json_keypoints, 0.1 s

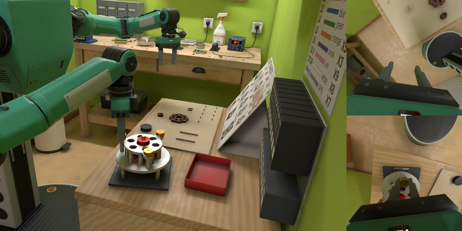R 490 -200 119, 1 0 -100, -36 93 0, 23. L 470 429 184, 0 0 -100, -70 -71 0, 60. Camera 766 -878 503, -17 90 -41, 98 21 6
{"right": {"points": [488.4, -200.6, 238.7, 497.7, -220.4, 118.8, 481.9, -180.0, 118.7]}, "left": {"points": [470.6, 428.8, 303.7, 442.0, 400.4, 183.7, 498.6, 457.4, 183.6]}}

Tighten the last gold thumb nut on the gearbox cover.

{"right": {"points": [488.2, -200.1, 239.1, 490.0, -219.0, 119.0, 489.5, -180.5, 119.1]}, "left": {"points": [470.5, 428.9, 303.7, 441.9, 400.4, 183.8, 498.5, 457.4, 183.6]}}
